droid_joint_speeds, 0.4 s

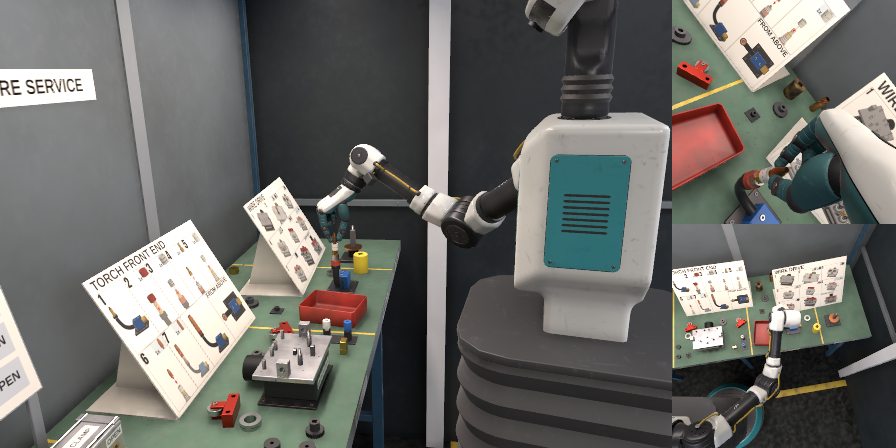R joints 38 37 82 53 -91 -31, 551 -429 183, -1 -4 -100, 86 51 -2, 1, tips 15 34 124, 16 56 126, 7 45 62, -10 43 56, -22 41 51. Torso joints 456. Base. Camera 40 829 600, 36 -89 -27, -93 -36 -4

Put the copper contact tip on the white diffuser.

[-0.14, -0.44, 0.32, -1.56, -0.08, 1.79, 1.00, 0.000, 0.000, 0.000, 0.000, 0.000, 0.000, 0.000, 0.000, 0.000, 0.000, 0.000, 0.000, 0.000, 0.000, 0.000, 0.000, 0.000, 0.000, 0.000]
